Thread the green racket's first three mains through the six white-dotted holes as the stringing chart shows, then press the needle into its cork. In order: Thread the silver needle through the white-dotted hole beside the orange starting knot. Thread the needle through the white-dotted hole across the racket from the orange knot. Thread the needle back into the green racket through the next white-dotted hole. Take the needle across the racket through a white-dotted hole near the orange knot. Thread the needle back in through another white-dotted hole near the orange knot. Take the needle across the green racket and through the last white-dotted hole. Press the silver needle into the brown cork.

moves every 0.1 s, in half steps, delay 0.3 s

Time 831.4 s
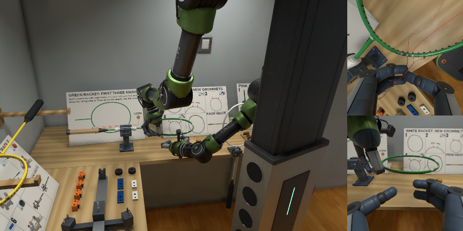C524 R504658530482524595597490521029t500477630i512522631m488522631e591581492 L475662548484598514581521445000t500504628i512497631m488496630e504578474

hold
Lt500496498m500504498
Li500503498
hold
hold
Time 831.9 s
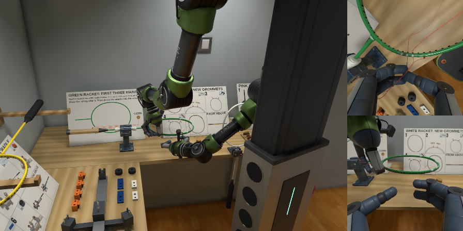C524 R504658530482524595597490521029t500477630i512522631m488522631e591581492 L475662548484598514581521445000t500504628i512496631m488496630e504578474

Lt500497498
L502498499501500502500
L500496500502500506500
L499496502502500508500
L499494504503500510500
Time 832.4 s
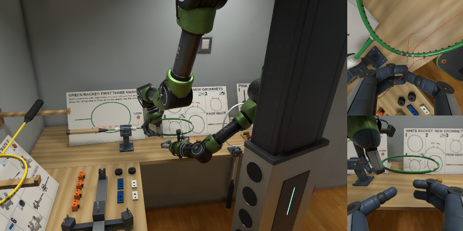C524 R504658530482524595597490521029t500477630i512522631m488522631e591581492 L475662548484598514581521445000t500504628i512496631m488496631e504578474

L500494506502500508500
L502496506500500506500
L502496508
hold
L503498505
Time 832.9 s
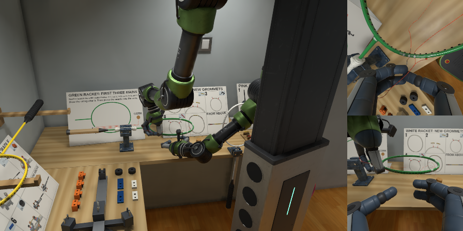C524 R505658530482524595597490521029t500477630i512522631m488522631e591581492 L474662549480597515580525445000t500504628i512496631m488496631e505578473

L505498505
hold
L507498504
hold
L505498503
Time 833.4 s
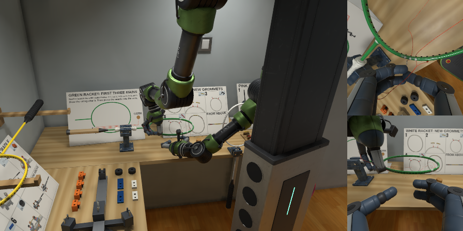C524 R504658530482524595597490521029t500477630i512522631m488522631e591581492 L475662550478597514579526445000t500504628i512496631m488496631e505578475

L505498505t500498499m500503499
L506498507
L508498508
L508498508i500502498
L508498508t500497498i500503498m500503498
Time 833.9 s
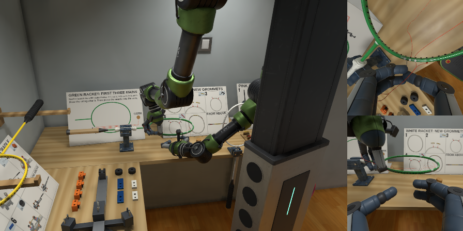C524 R504658530482524595597490521029t500477630i512522631m488522631e591581492 L475662551478597514579526445000t500504629i512496631m488496631e505578475

L508498506
hold
hold
hold
L504498501
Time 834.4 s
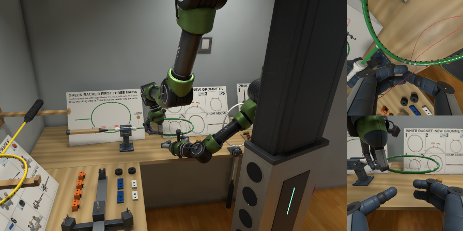C524 R504658530482524595597490521029t500477630i512522631m488522631e591581492 L476662552478597514579526445000t500504629i512496631m488496631e505577476

hold
hold
Lt500497499i500502498
hold
Li500503498
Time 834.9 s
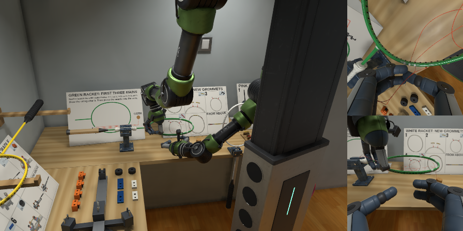C524 R504658530482524595597490521029t500477630i512522631m488522631e591581492 L476661552478597514579526445000t500504628i512496631m488496630e505577476

Lt500497498
hold
hold
hold
hold
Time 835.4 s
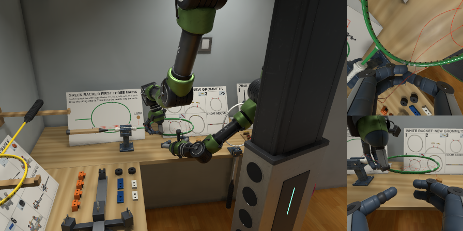C524 R504658530482524595597490521029t500477630i512522631m488522631e591581492 L476661552478597514579526445000t500504629i512496631m488496631e505577476

hold
hold
hold
hold
hold
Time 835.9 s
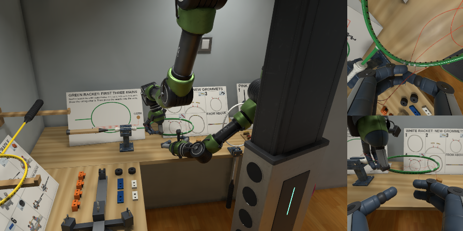C524 R504658530482524595597490521029t500477630i512522631m488522631e591581492 L476661552478597514579526445000t500504628i512496631m488496631e505577476

L503500497
Lt500495497i500505497m500505497
Lt500494496i500506496m500506497
hold
hold
hold
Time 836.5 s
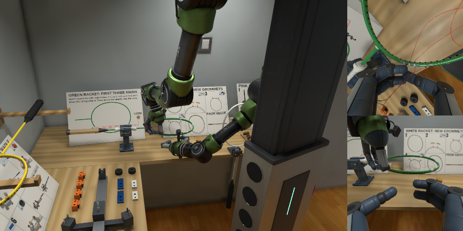C524 R504658530482524595597490521029t500477630i512522631m488522631e591581492 L476662552478597515579526445000t500504628i512496631m488496631e505577476

hold
hold
hold
hold
hold
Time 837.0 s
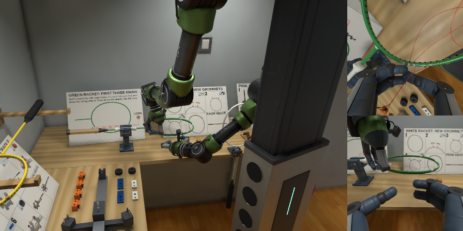C524 R504658530482524595597490521029t500477630i512522631m488522631e591581492 L476662552478597515579526445000t500504628i512496631m488496631e505577476

hold
hold
hold
hold
hold
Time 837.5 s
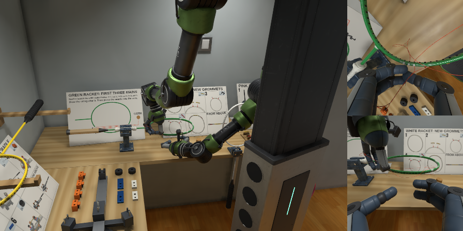C524 R504658530482524595597490521029t500477630i512522631m488522631e591581492 L476662552478597514579526445000t500504628i512496631m488496631e505577476

hold
hold
hold
hold
hold
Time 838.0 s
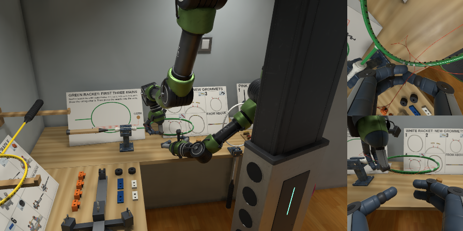C524 R504658530482524595597490521029t500477630i512522631m488522631e591581492 L476662552478597514579526445000t500504628i512496631m488496631e505577476

hold
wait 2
L500498494
L499498488502502501500
L497500482
L496500478503504503500
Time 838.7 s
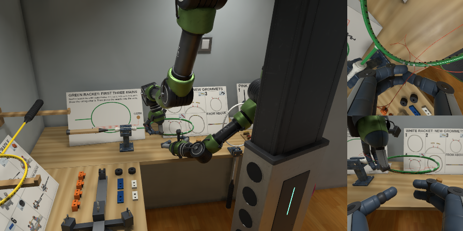C524 R504658530482524595597490521029t500477630i512522631m488522631e591581492 L476662552478597514579526445000t500504628i512496631m488496631e505577476

L492498475503504503500
L486498471501506504500
L479494466503508505500t500495497i500504497m500505497
L473492461503508505500t500498500i500502499m500502499
L468490455504510507500
